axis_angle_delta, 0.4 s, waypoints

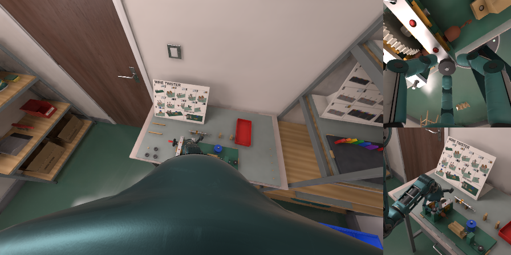R 346 31 125, 0 0 -100, -95 -30 0, 37, tips 0 -27 152, 23 13 153, -23 14 153. Base. Camera 96 5 912, 50 3 -87, 7 -100 0

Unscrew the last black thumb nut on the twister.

rotation: 0.00 0.00 -1.00 4.0; gripper: 3.6; thumb: 0.0 0.1 0.0; index: -0.2 -0.1 0.0; middle: 0.1 -0.1 0.0
base: 0.0 0.0 0.0
